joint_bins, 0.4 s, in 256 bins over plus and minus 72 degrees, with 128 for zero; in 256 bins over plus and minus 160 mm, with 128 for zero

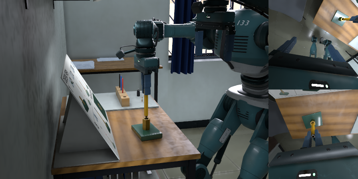R joints 92 -1 -85 55 -90 96 -114, 536 34 164, -3 0 -100, -16 -99 0, 12. L joints 102 48 -72 102 -75 115 -122, 424 227 308, 0 0 -100, 0 -100 0, 110. Torso joints 359. Base. Camera 1021 863 439, -45 -85 -27, -88 47 -1

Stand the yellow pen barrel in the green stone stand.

126 128 127 129 127 126 128 19 128 128 128 128 128 128 128 255 128 128 128 128
